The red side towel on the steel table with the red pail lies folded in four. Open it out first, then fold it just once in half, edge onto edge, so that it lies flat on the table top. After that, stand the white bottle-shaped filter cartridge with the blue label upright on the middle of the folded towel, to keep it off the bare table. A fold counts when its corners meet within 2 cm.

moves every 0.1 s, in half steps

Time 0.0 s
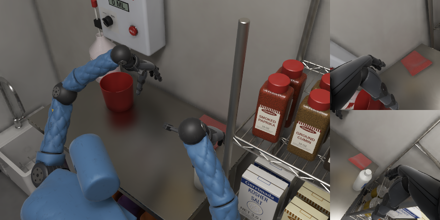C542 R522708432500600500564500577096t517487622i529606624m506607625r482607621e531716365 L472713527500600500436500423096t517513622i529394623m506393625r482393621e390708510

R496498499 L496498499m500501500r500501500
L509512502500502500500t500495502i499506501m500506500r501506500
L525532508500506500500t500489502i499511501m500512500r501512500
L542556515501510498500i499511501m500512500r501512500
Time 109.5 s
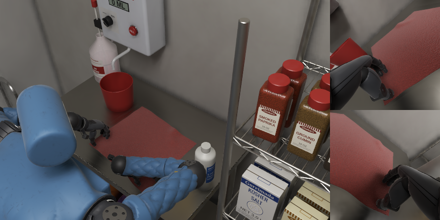C542 R465795471500600500579500561050t517513623i526579625m506580625r484580621e510722420 L409795529500600500431500427050t517487624i527421625m506420624r484420621e315730503

Ri500501500 L498506496
Rt500505500i500495500m500495500r500495500 Lt500495500i500505500m500505500r500505500
hold
Rm500495500 Lr500505500
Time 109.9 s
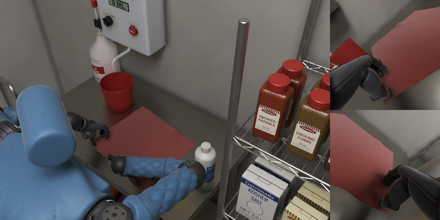C542 R465795471500600500579500561044t517516623i526577625m506577625r485576621e510722420 L409795529500600500431500427044t517485624i526424625m506424624r485424621e315730503

R501506496t500504500i499494500m500495500r500495500 Lt500495500i500505500m500505500r500505500
Rt500504500m500495500r500495500 Lr500505500
Ri499494500m500495500r500495500 Lt500496500i500505500m500505500r500505500
Rt500504500i499494500m500495500r500495500 Lt500495500i500504500m500505500r500505500
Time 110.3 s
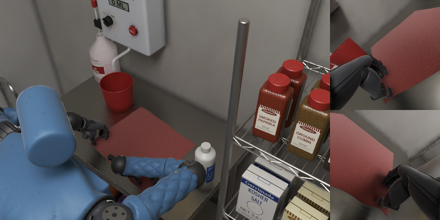C542 R465795471500600500579500561037t516518624i526572625m506572625r485571621e510722420 L409795529500600500431500427038t516483624i526428625m506428624r485430621e315730503

Rt500505500i499494500m500495500r500495500 Li500504500r500505500
R501506496i499493500m500495500r500495500 Lt501494500i500505500m500505500r500505500
Rt501506500i500497499m500495500r500495500 Lt501494500m500505500r500505500
Rt501506500i500498499m500495500r500495500 Lt501493500i500505500m500505500r500505500
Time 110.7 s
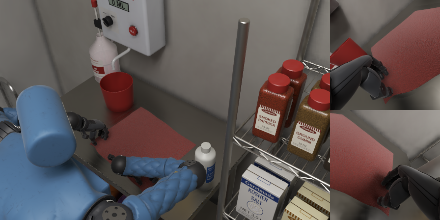C542 R465795471500600501579499561031t516520624i526570625m506565625r486565621e510722420 L409795529500600500431500427033t516482624i526431625m506434625r486436621e315730503

Rt501507500m500495500r500495500 Lt501498500i499506500m500505500r500505500
Rm500495500r500495500 Lm500505500r500505500
Rt501507500m500495500r500495500 Li500502499m500505500r500505500
Rt501502500m500495500r500495500 Lm500505500r500505500
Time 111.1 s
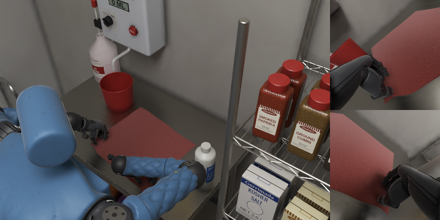C542 R465795471499600500579501561026t516522624i526569625m506560625r486559621e510722420 L409795529500600500431501427028t517481624i525434625m506439625r486442621e315730503

Rm500495500r500495500 Lm500505500r500506500
Rm500494500r500495500 Lm500505500r500506500
Rm500494499r500495500 Lt500491499i500501500m500501499r500498500
Rm500494499r500495500 Lt501479496i499508498m500504498r500497500
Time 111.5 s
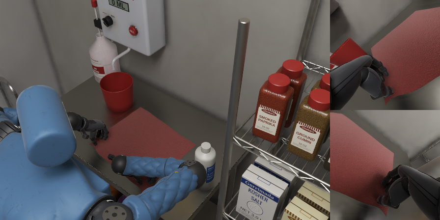C542 R465795471500600500579500561024t517521624i525568625m506555625r487553621e510722420 L409795529500600500431500427027t517481624i525434624m506441625r487445621e315730503

Rt500503499m500494499r500495500 Lt502467491i499514496m500507496
Rr500495500 Lt503466488i499517494m500510496
Rt500511499i500497500m500498499r500505500 Lt502477491i499513496m500508497r500502500
Rt502523495i499491498m500496497 Li499509497m500505499r500503500
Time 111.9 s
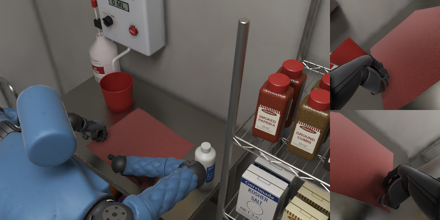C542 R465795471500600500579500561020t516523624i525567625m506552625r487551621e510722420 L409796529500600500431500427000t518454617i524445621m506449621r487444621e315730503

Rt503534490i499486496m500493496 Lt502490496m500505499r500503500
Rt504533488i499484495m500491496r500501500 Lt499511506i500495503m500498503r500504500
Rt502521491i499487496r500498500 Lt499508506i500497503m500500503r501506500
Rt502516493m500493498r500497500 Lt499506505m500501503
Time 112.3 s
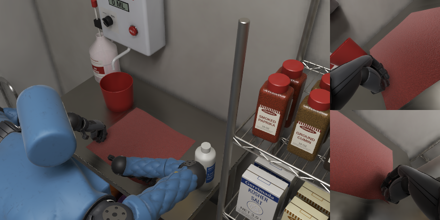C542 R465796471500600500579500561000t518548618i524556622m506546622r487554621e510722420 L409795529500600500431500427000t518459622i524444623m506450623r487449622e315730503

Ri499492497m500494498r500497500 Lt499500502i500500502m500502502r500504499
Rt502513494i499490497m500493498r500497500 Lt499498501i500502501m500502501
R501498498t502514493r500497500 L500498497500500500500t499497500i500503500
Rm500493497 Lt499496500i500505500
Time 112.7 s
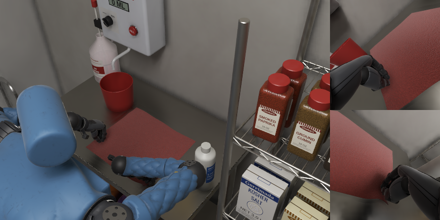C542 R465796471500600500579500561000t518547619i524556622m506544623r487550621e510722420 L409795529500600500431500427000t517458624i524445625m506452625r487452620e315730503

Rt502515493i499489496r500498500 Lt500495500
Rt502516493r500498500 Li500505500
L500500497t500493498i500504499m500502499
R500498497t502515493i499490496m500495497 L500498497t501490496i499507497r500499501
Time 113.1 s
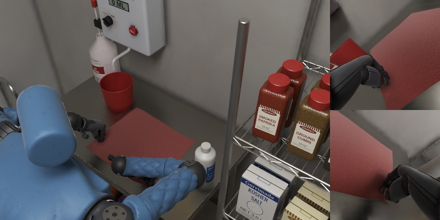C542 R465796471500600500579500561000t518548619i524556623m506544623r487548621e510722420 L409795529500600500431500427000t517457624i524447626m506452625r487452620e315730503

R500492497t501500499i500501500m500508501r499509502 L498488496t500502499i501492501m500492501r499489503
R501486498t499475505i502520503m500528505r498527502 L497480495t500522501i502479502m500475502r498472503
R503482497500498500500t499464505i502526502m500541502r497538501 L492478491t500535500i503469500m500462500r497463500
R503482497501496498500t498459505i503528501m500533502r497528499 L485482487501498498500t500530500i503471498m500466499
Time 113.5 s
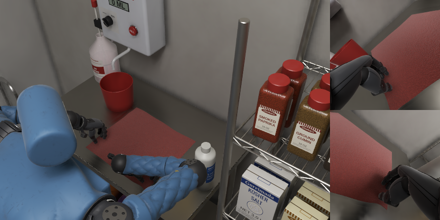C542 R466793471500600500579500562035t517523624i526576626m506574626r485578624e511721420 L407792528500600500431501427039t517480625i526424627m506424627r485422623e314728503

R503484497503494500500t499474500i502518499m500516498 L482486485501496498500t500523499m500481498r499486498
R503484500503492500500m500510499r499507498 L480488483503496500500m500492499r499493498
R504484501501490498500 L481490482
R506484500501490498500 L484490484500498500500t500502499
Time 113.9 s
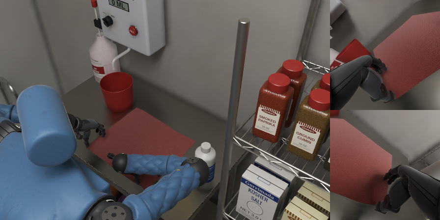C542 R466790472501600501574498567067t516505623i527589625m506588625r484588621e512718420 L403790525501600502433502426068t517496624i527411624m506411625r484411621e310723502

L489494491500498500500r500499500
hold
hold
R500500497 L501500498
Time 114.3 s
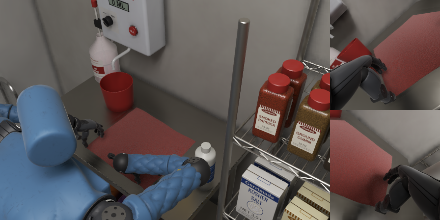C542 R467789472501600502574498568068t516505623i527589625m506589625r484589621e513717419 L402790524501600502434502425068t517495623i527411624m506411625r484411621e309722501

R503514497500498500500 L500512497500498500500
R503528497500496500500 L498526496
R505530497500496500500 L500530494500498500500
R503526497500496500500 L500526494
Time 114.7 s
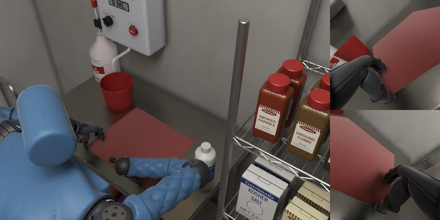C542 R467795472501600501572498569068t516505623i527589625m506589625r484589621e513719419 L402795524501600501435502424068t517495623i527411624m506411625r484411621e310725501

R503514497 L500514497
R501508496
Rt501504500i500498500m500499500r500495500 Lt500496500i500502500m500501500r500505500
Rt501509500i500496500m500498500r501494500 Lt500492501i500505501m500502500r501507500
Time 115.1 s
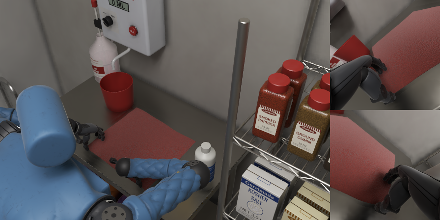C542 R467796472501600502571498570068t516504623i527588625m506589624r484587621e513720418 L402795524501600502435502424068t517496623i527412624m506411624r484413621e310726501

Rt501513500i500494500m500497500 Lt500488500i499507500m500503500
Rr500497500 Lt500497500i500501500m500502500r500499500
Rt501517500i499493500m500495500r500497500 Lt500499500m500500501r500499500
Rt501516499i499492500m500494500r500497500 Lt501491500i500504500m500503500r500503500
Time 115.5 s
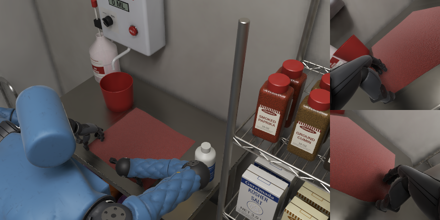C542 R467795472501600501571499570055t516512623i527582625m506585624r484582621e513720418 L402795524501600501435502424063t516494623i527415625m506413624r484415621e310726501

R503508497501500498500t501512500i500494500r500497500 Lt501483500i499508500m500505500
Rt501507500m500496500r500496500 Lt501480499i499510500m500506500
Rt501502500 Lt502472497i499513499m500508500r500503500
Rt500498500i500501500m500499500r500499500 L498510499i499511498m500507499r500505500
